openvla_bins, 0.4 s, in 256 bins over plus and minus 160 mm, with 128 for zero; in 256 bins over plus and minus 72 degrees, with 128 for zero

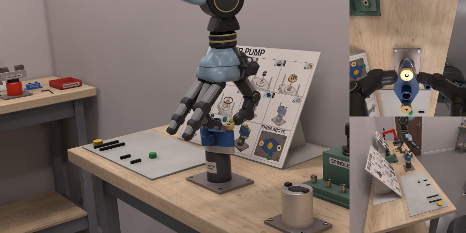R 117 20 1285, 8 97 25, -84 19 -50, 34, tips 0 -30 157, 30 124 157, 0 27 160, -30 125 157. Base. Camera 1334, -8 -97 -24

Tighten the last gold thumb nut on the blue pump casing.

128 130 129 126 103 122 58 128 128 128 128 128 128 128 128 128 128 128 128 128 128 128
